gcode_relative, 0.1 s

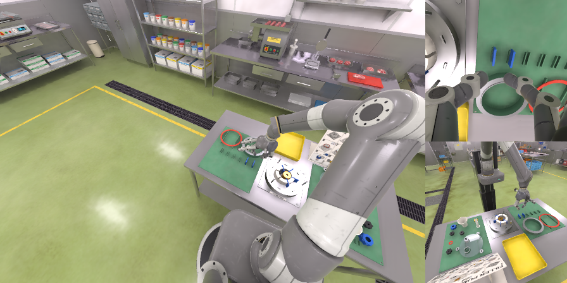R 558 117 150, 0 8 -100, 0 100 8, 24, tips 0 -25 176, 30 124 157, 0 22 178, -30 125 157. Base. Camera 7 187 911, 55 25 -80, 41 -91 0

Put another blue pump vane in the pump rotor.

G91 G1 X1.7 Y14.2 Z-10.9 A0.0 B-0.2 C-1.6 S24.1
